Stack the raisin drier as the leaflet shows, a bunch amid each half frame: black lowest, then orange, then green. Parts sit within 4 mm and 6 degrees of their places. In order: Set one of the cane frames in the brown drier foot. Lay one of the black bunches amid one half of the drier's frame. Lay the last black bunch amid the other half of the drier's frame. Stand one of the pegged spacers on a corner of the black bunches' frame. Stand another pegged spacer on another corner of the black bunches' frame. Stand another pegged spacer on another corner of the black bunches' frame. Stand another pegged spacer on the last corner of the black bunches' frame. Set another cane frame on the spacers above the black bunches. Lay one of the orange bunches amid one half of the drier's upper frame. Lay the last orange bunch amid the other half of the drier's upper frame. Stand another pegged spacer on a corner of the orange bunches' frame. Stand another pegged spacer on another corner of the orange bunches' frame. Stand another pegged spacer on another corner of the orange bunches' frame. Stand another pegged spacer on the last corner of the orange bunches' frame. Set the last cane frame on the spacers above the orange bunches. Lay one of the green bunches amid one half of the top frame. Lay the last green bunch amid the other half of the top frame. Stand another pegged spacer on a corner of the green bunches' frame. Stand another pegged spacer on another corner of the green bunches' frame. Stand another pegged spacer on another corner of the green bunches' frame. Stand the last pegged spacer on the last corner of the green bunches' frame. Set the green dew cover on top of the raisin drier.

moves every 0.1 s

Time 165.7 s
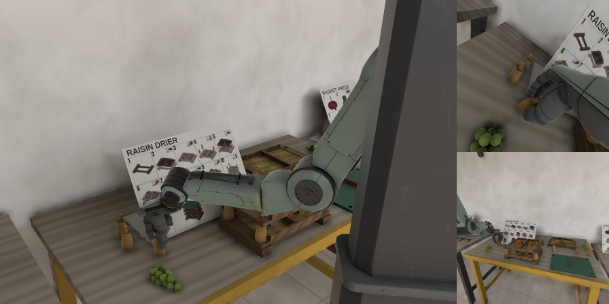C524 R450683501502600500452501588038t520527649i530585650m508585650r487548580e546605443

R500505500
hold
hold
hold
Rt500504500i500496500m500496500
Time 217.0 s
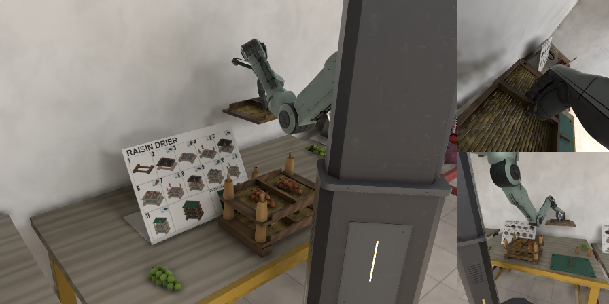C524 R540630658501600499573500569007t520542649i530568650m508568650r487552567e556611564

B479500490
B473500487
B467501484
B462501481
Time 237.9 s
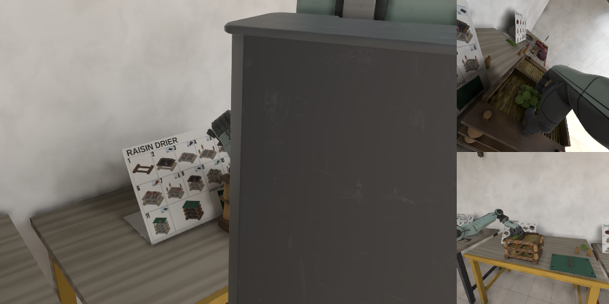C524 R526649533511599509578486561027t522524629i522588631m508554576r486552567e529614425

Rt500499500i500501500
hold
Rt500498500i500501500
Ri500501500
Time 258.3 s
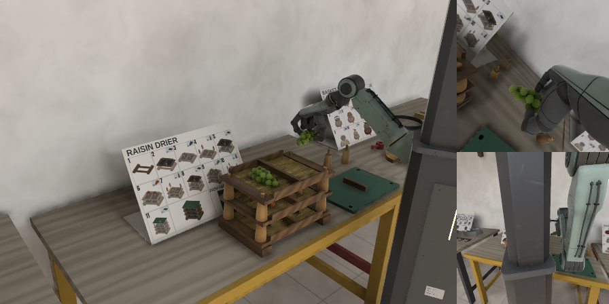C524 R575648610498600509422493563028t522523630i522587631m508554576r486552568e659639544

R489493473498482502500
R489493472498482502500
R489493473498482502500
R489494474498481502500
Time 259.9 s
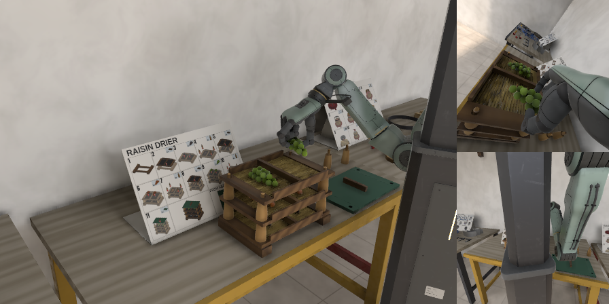C524 R556637562490599491410487457028t522523630i522587631m508554576r486552568e644635550

R489502476498484500500
R492506480498486500500
R495510487498491500500
R497512494499495500500
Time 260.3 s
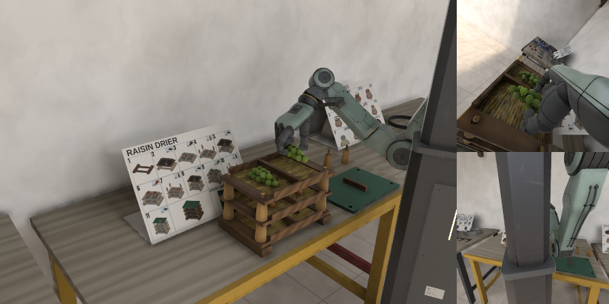C524 R552639553493599487421486440028t522523630i522587631m508554576r486552568e640634551

R499510497
R500506499
hold
hold
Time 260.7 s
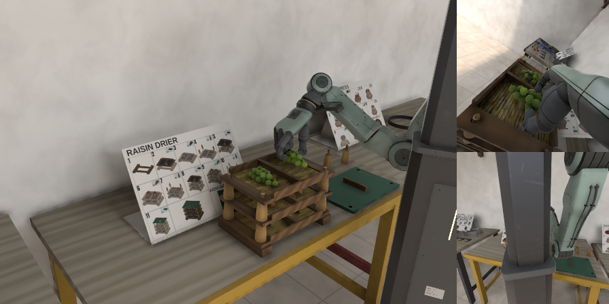C524 R552642552493599486422486439028t522523630i522587631m508554576r486552568e640634550

R500500501
hold
R500501500
R500507500499500500500
R501513501
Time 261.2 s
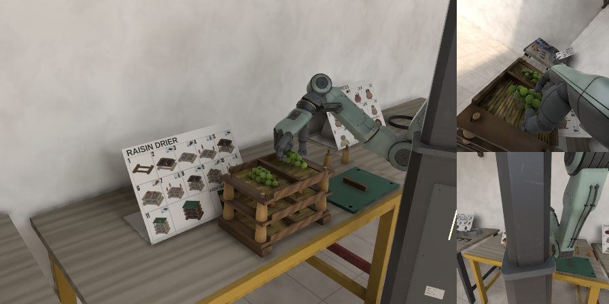C524 R552644552493599486422486439028t522523630i522587631m508554576r486552568e641634550

R501513502499500500500
R500511501
R500508500
R500504500
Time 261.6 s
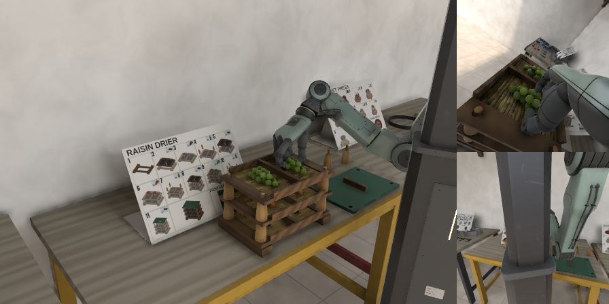C524 R552649553493599485422485439028t522524630i522587631m508554576r486552568e643635549

R500502500
hold
hold
R500500500
hold
hold
hold
R500500500
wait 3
Rt500502500i500497499
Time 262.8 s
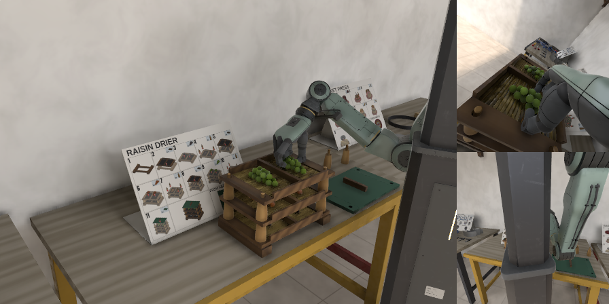C524 R552649553493599485422485439028t522524630i522587631m508554576r486552568e643635549

Rt500501500i500499500
Rt500499500i500501500
hold
Rt500498500i500501500
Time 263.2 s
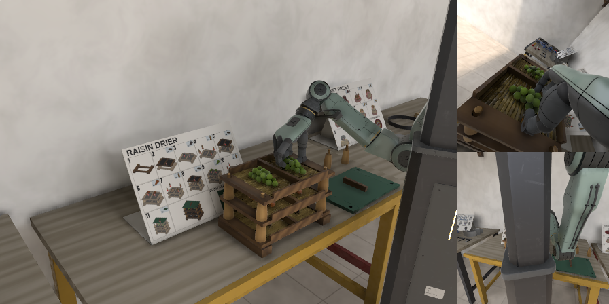C524 R552649553493599485422485439029t522523630i522588631m508554576r486552568e643635549

Ri500501500
Rt498496505i499504504m500499505r500498505
Rt498498503m500499507r500497508
Rt499499503m500500507r500497508
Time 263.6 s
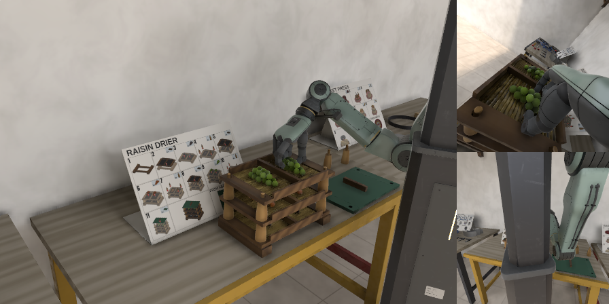C524 R552649553493599485422485439033t521521633i521592635m508553582r487549574e643635549

Rt498499501m500499506r500499505
R500499500t497498502m500499504
R499490501m500499503
R496480505500502500500
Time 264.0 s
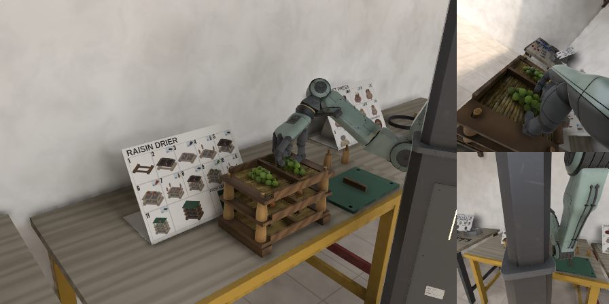C524 R552646553493599485422485439034t518519635i521593635m508552587r487549577e642635549

R487473514501507500500t502500500m500500501r500500501
R478473523502512499500m500500502r500500502
R474477527502514499500
R475485525502513499500t501500499
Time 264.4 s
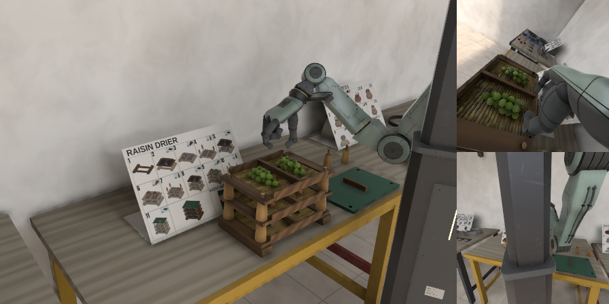C524 R542635563492599489412488454034t521520634i521593635m508552589r487549579e633631555

R484496516502508499500m500500501r500500501
R493504508501504500500
R498504502
hold
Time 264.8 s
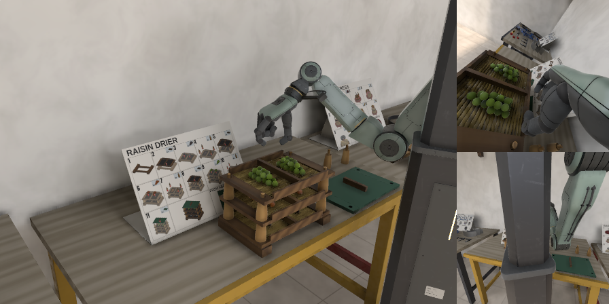C524 R539636566492599490410489459033t521520633i521593635m508552589r487549580e631629556

R500500500501500500500
hold
hold
Ri500501501
Rt500497504i500505506m499500506
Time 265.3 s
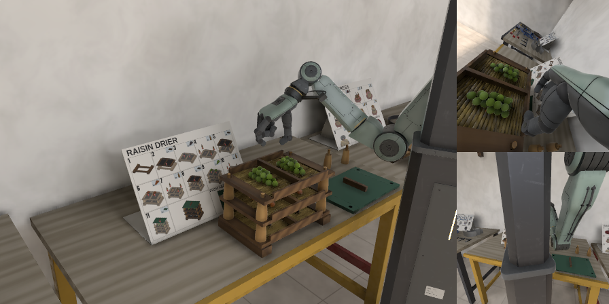C524 R539636566492599491410489458034t521520634i521594636m508552590r487549580e631629556

Rt501488512i502516513m498505526
Rt499477514i505525513m498531550
Rt496475509i507521507m501560551
Rt500482503i504512501m502566530
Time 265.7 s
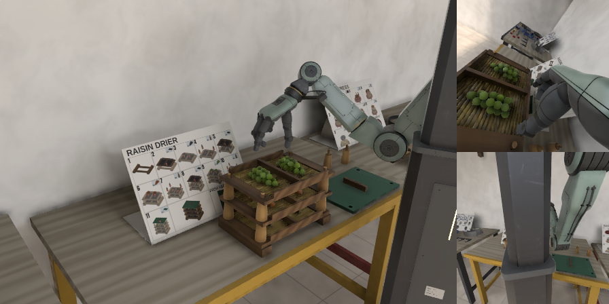C524 R539636566492599491410489458096t519493649i527621650m507596648r487549580e631629556

R500500500t500490499i505504500m501541508
Ri503503499m501518499
hold
hold
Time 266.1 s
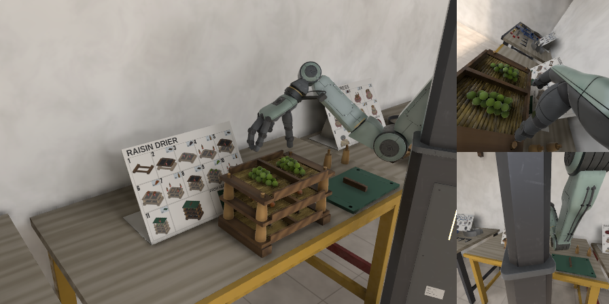C524 R539636566492599491410489458115t520487647i530621651m508625650r487549580e631629556

Rm500501500
R501500502500501500500t500507501i501501499m500497500
R503499511500503500500t500510501i501498499m500494500
R507499522501505499500t500512501i501495499m500491500
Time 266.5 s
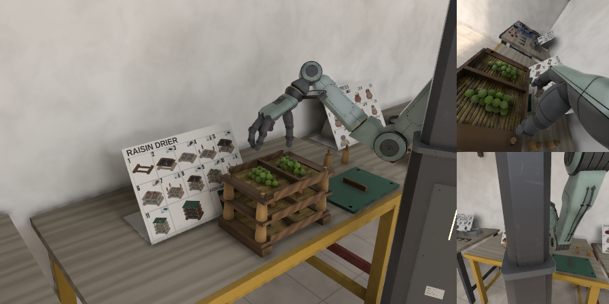C524 R540636570492599491408489461105t520495649i531617651m508621650r487549580e631629557

R512504534501508499500t500511500i500493498m500490500
R515511543501511499500t500511500i500492499m500489500
R516516547502512498500t499510500i500491500m500489500
R513518548502513498500t499510500i500490500m500489500
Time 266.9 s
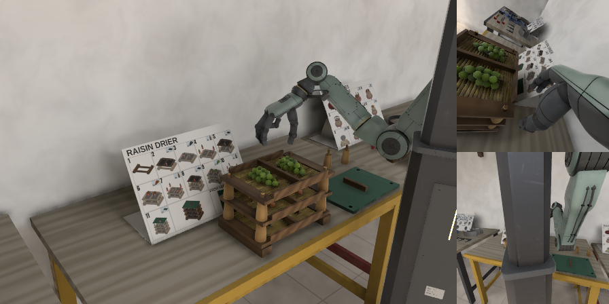C524 R546641588493600494403492477078t519509649i531606650m508607650r487549580e635630560

R506520548502514498500t500511500i500490500m500489500
R497521546503514498500t500510500i500490500m500489500
R483523541503515498500t500510500i500489500m500489500
R470524534503515498500t500509500i500489500m500490500
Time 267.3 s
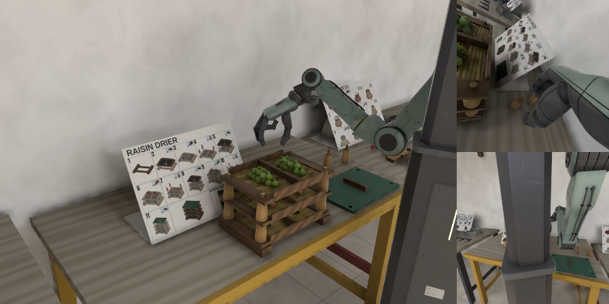C524 R542650608496600497400496498052t519522649i531592650m508593650r487549580e635629565

R459521526502514498500t500503500i500494500m500494500
R453518520502513498500t500501500i500499500m500498500r500500499
R451518517503512499500t500499500i500499500m500499500r500499500
R453519515503512499500t500503500i500496500m500496500
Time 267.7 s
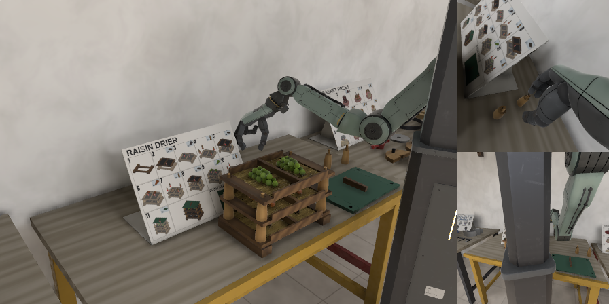C524 R522659617500600499402500517045t519524649i531588650m508588650r487548579e623621570

R458520512502511499500t500502500i500499500m500499500r500500501
R466519509502508500500t501506499i500498500m500497500r500501498
R481516504502505501500t500502500r500501500
R493512500t500503500i500498500
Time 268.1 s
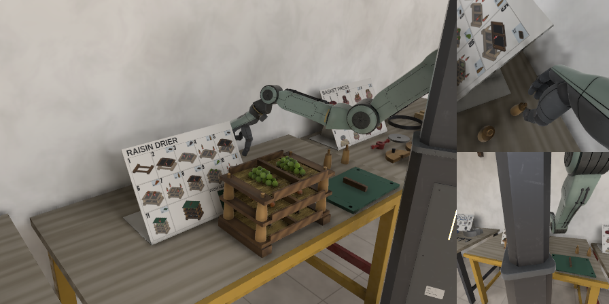C524 R511667621502600500404501528038t520528648i531585650m508585650r487549579e613613572

R499506498t500499500
R500501499
Rt500499500
hold
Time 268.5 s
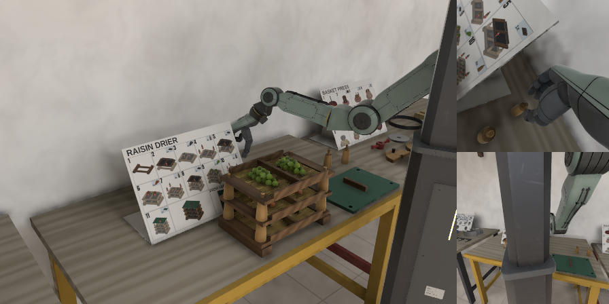C524 R511668621501600501404500528038t520528648i531585650m508585650r487549580e613613572

R499503500
R499511499
R499520498
R499526499
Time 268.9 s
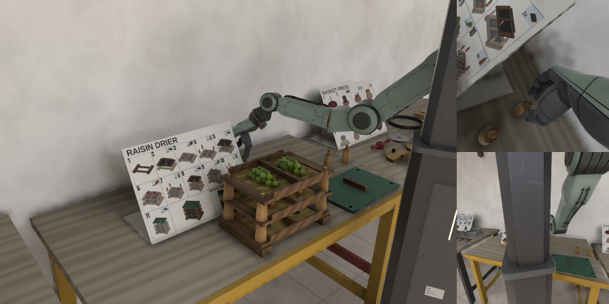C524 R510674620501600501404500528038t520528648i531585650m508585650r487549580e613613572

R499527500
R500522500
R500516499
R500509499
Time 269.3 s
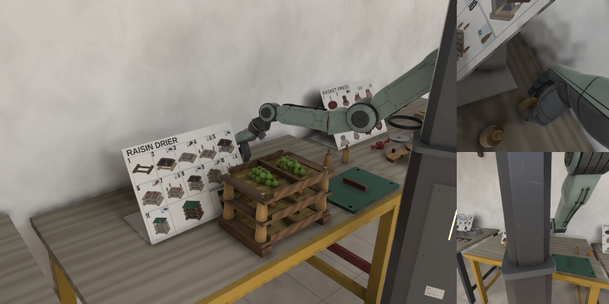C524 R510683620501600501404500528038t520528648i531585650m508585650r487549580e611612572

R500505500
hold
hold
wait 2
R500500500t500503500i500497500m500497500
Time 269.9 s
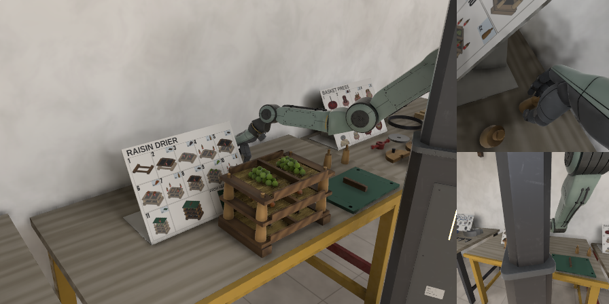C524 R510684620500600501404500528038t520528648i531585650m508584650r487549580e611612572

Rt500504500i500495500m500496500
Rt500504500m500495500
Rt500504500i500495500m500495500
Rt500504500i500495500m500495500
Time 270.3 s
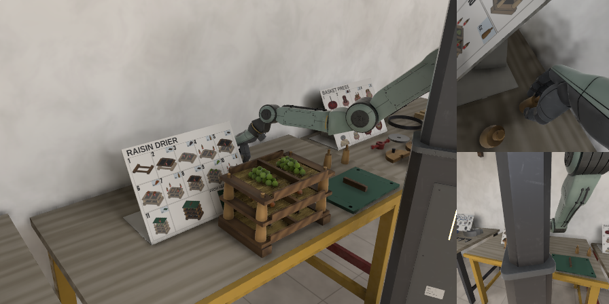C524 R510684620500600501404500528026t520533649i531578650m508578650r487549580e611612573

Ri500495500m500495500
Rt499500500i500495500m500495500
Rt500499500i500495500m500501500
Ri500495500
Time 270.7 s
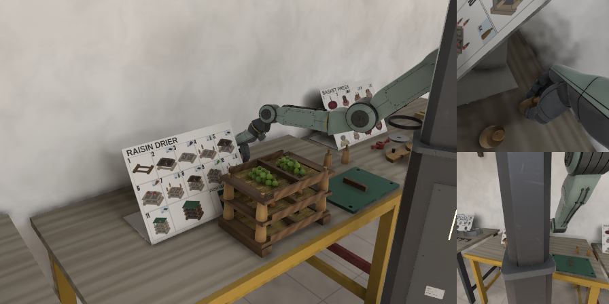C524 R510684620500600501404500528024t519532649i531573650m508576650r487549580e611612573

Rt500505499i500499499m500498499
Rt501510498i499499499m500494499r500500497
Rt500507499m500495499
Rt500507498i499498499m500495498r500500496
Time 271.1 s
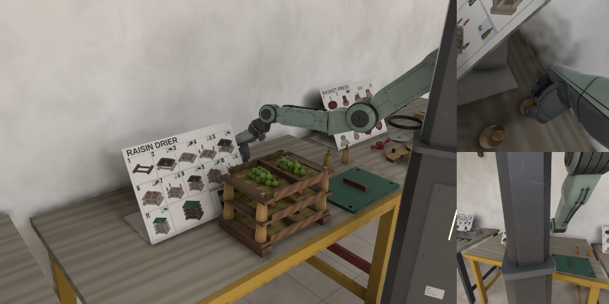C524 R510684620500600501404500528020t520534649i530572650m508576650r487549577e611612573

R501493499t500508498i500496499m500494498r500500497
R502481499500499500500i500497499r500500497
R507472496500496500500r500500497
R515469491500493500500r500501497
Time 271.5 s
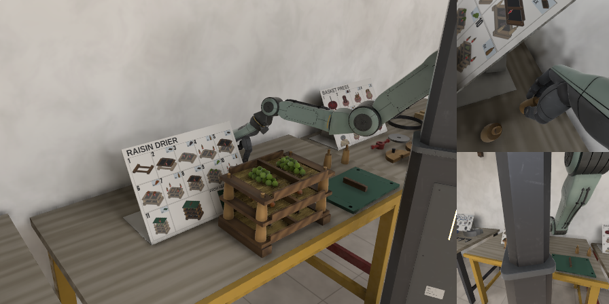C524 R512675619500600501403500524020t520534648i531571649m509576650r487549573e614614571

R521468487500490500500t500511497i499497499m499493497r500501497
R525465483499488499500t500512497m499492497r500501497
R527463481499488499500r500501497
R525462477499491499500r500501497
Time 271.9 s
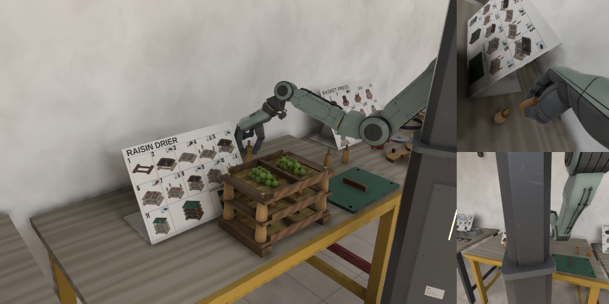C524 R523660611499600502400499508019t520535648i530571649m508575650r486551569e622621568

R521462473499494499500r500501498
R511462467499500499500
R502462463499507499500
R494465459499511498500
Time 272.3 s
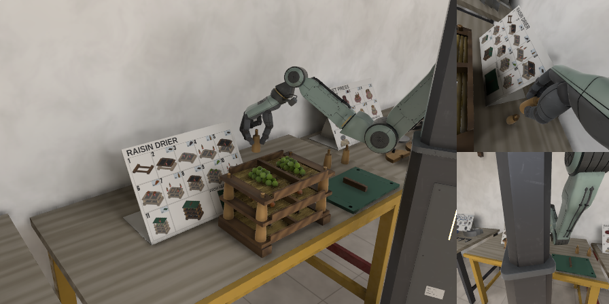C524 R527643597499600502401499512019t520535648i530571649m508575650r486551567e625625562

R489468457499513499500
R485472454499509499500
R482478452
R480483450500496499500
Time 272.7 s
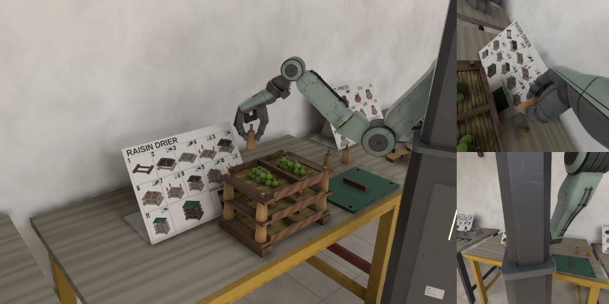C524 R520632576501600501402500522019t520535648i530571649m508575650r486551567e619624554

R480487449500491500500
R479491450499487500500
R480494450499484500500t498509498i500498500
R479495451500483500500t498510498
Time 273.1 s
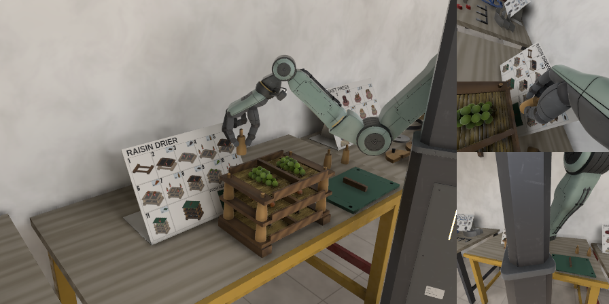C524 R511628554501600502400501501019t520535648i530571649m508575650r486551567e611620547

R478497450500483500500t499511497i500497499
R480499454499484501500
R484502460499485501500
R490507474499490501500
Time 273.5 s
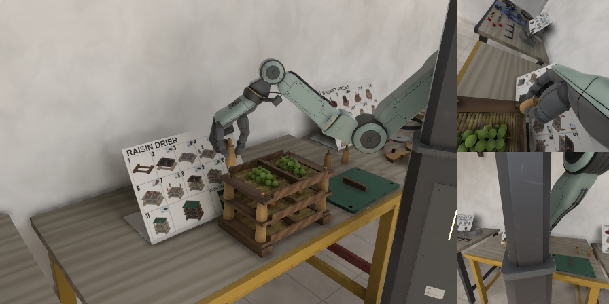C524 R503629535501600502402501478019t519535648i531570649m508576650r486551567e605616541

R495512488499495501500
R499512496
R501508499
R501503500500500500500
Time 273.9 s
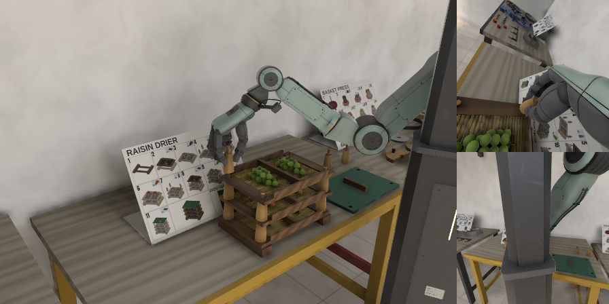C524 R503633533500600501403500476019t519535648i531570649m508576650r486551567e605616540

hold
Rm500491496
hold
hold
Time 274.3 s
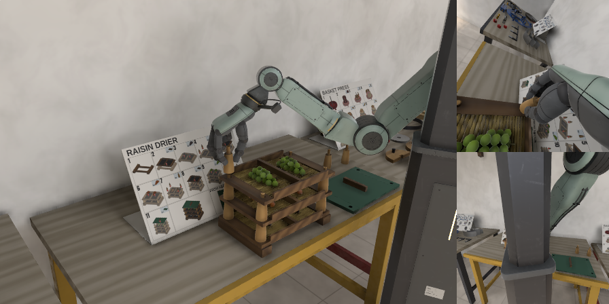C524 R503633533500600501403500476019t519535648i531570649m508575650r486551567e605616540

hold
R501501500
R501503499
R500504498
R500505498
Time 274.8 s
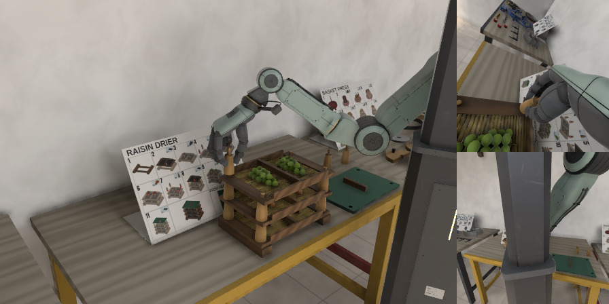C524 R503634533500600501403500476019t519535648i531570649m508575650r486551567e606617540

R500505499i500499500
R500506500
R500506500
R501505500
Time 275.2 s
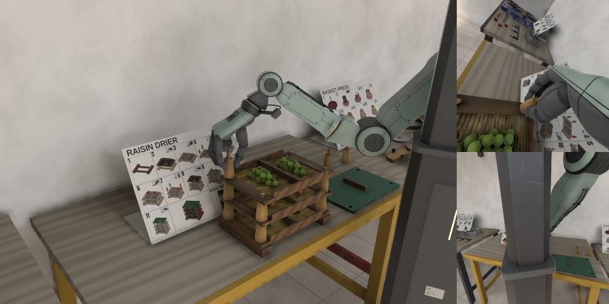C524 R503637533500600501403501476019t519535648i531571649m508575650r486551567e607617540

R500505500
R500504500
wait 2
Rt500509498m500493497
Rt500503499i500499500m500498499
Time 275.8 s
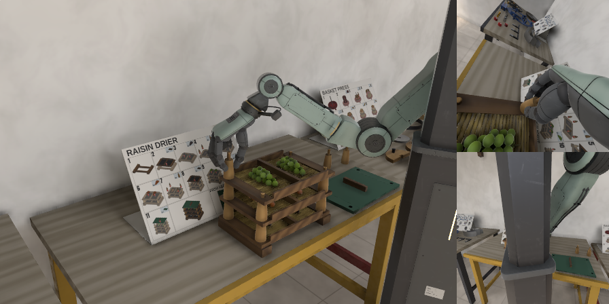C524 R503638533500600501403500476019t519535648i531570649m508575650r486551567e607618540

R501501500t500499500i500501500m500501500
hold
R500501500t500499500i500501500m500501500
Rt500499500i500502500
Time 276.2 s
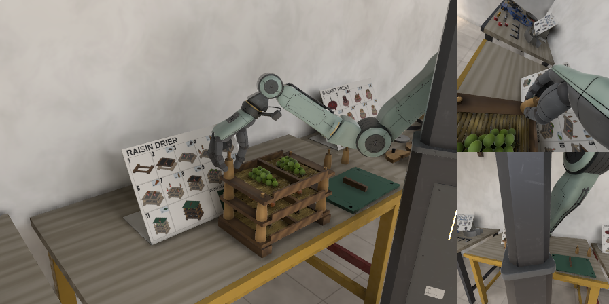C524 R503638533500600501403500476022t519533648i531572649m508577650r486551567e607618540

Rt500497500i500503500m500503500
R500497500t500493500i500509500m500507500r500499503
R500488500i500511500m500507500r500497507
R501477502t500497500r500497508
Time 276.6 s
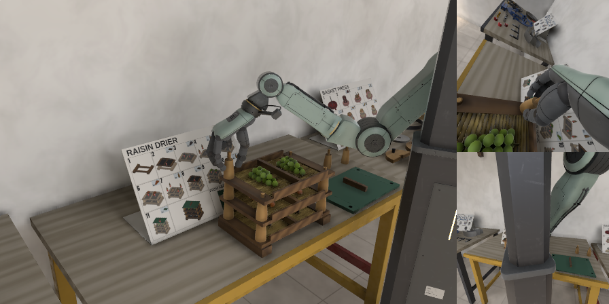C524 R503636533500600501403500476035t519527648i531580649m508583650r487550571e607617540

R503465508r500499507
R506458516t500501500r500500505
R510464529
R514476541r500500502
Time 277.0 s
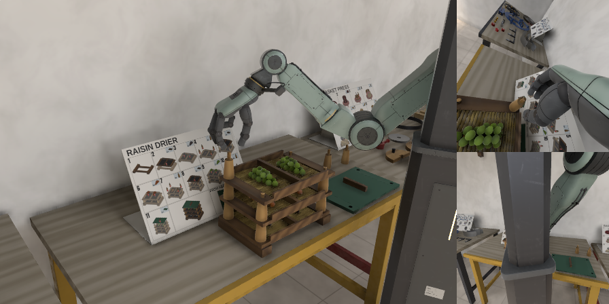C524 R505620540500600501403500476038t519527648i531584649m508585650r487548579e602613544

R517491549
R518503551
R518511550
R517512549
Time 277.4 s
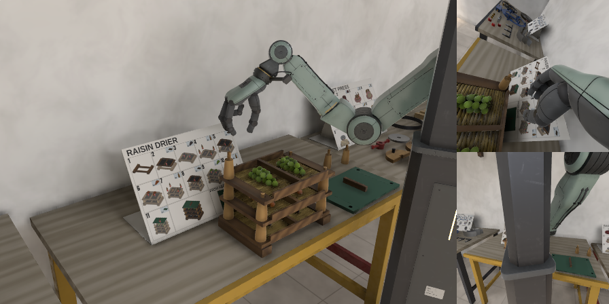C524 R513620561500600501403500476038t519527648i531584649m508585650r487548579e606615555

R518513549
R518512549
R517513549
R517515548
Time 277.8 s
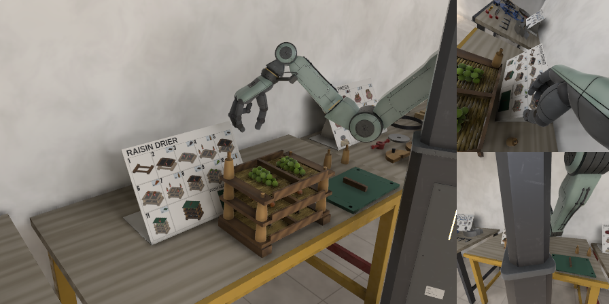C524 R521625583500600501403500476038t519527648i531584649m508585650r487548579e612616564

R516519546
R514524543
R510535533
R505545521
